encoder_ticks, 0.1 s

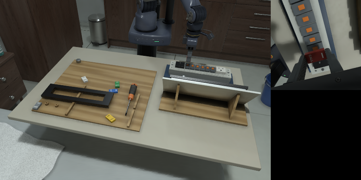R joints -33 42 80 0 58 -51, 474 269 115, 1 0 -100, 99 -11 1, 42. Torso joints 492. Base. Camera 1483 125 715, -76 -10 -64, -14 99 0
1673,2521,2956,2049,2709,1473,42,492,0,0,2048

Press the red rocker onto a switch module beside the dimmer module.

1670,2539,2965,2042,2683,1480,32,492,0,0,2048
